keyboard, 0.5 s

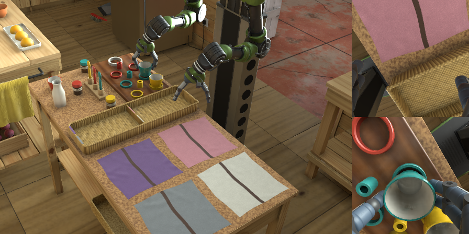R -116 1100 1827, 0 100 0, 100 0 9, 56, tips 0 -40 145, 12 33 146, -12 34 147. L 107 1057 1495, -5 100 -2, -100 -5 -8, 126, tips 0 75 145, 12 -74 147, -12 -74 147. Base. Camera 1183, 2 61 79, 100 -3 0

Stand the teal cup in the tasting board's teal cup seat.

R> a1 f13 x15
